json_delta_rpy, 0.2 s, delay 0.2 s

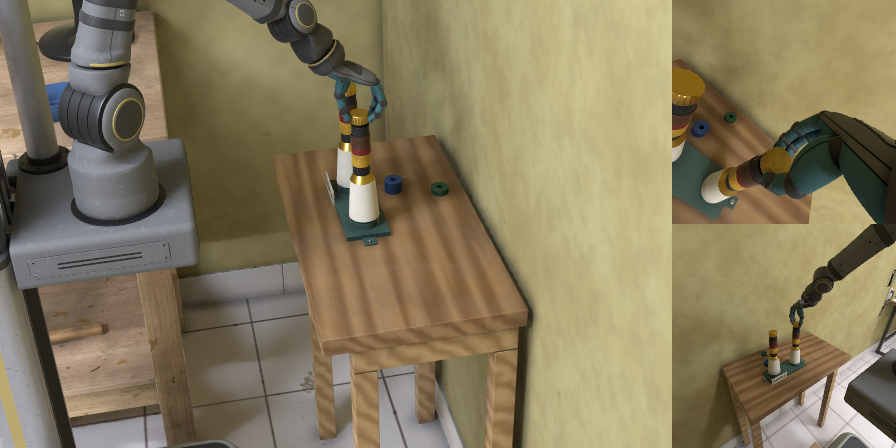R 475 114 229, -1 1 -100, 100 -8 -1, 25, tips 13 19 104, 20 58 105, 5 57 105. Base. Camera 172 -1542 1129, 13 82 -55, 98 -18 -5

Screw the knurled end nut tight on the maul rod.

{"arm": {"position": {"x": 0.6, "y": 0.2, "z": 1.1}, "rotation": {"roll": -0.5, "pitch": -0.2, "yaw": -23.4}, "grip": 0.13}}
